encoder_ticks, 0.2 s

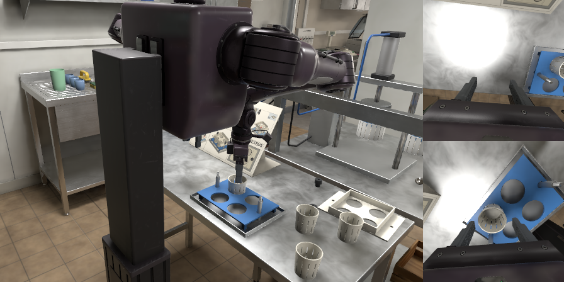R joints 81 -1 -113 95 -68 -12 51, 324 64 961, 0 0 -100, -70 -72 0, 80. L joints 95 79 -124 132 -67 -18 -40, 291 293 1011, 0 0 -100, 1 -100 0, 70. Torso joints 908. Base. Camera -417 -620 1501, 61 69 -39, 76 -65 4
2966,2033,762,3132,1275,1915,2623,80,3132,2942,636,3552,1286,1839,1596,70,908,0,0,2048

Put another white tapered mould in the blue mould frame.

3000,2107,766,3208,1269,1921,2619,87,3131,2938,636,3551,1288,1838,1599,70,909,0,0,2048
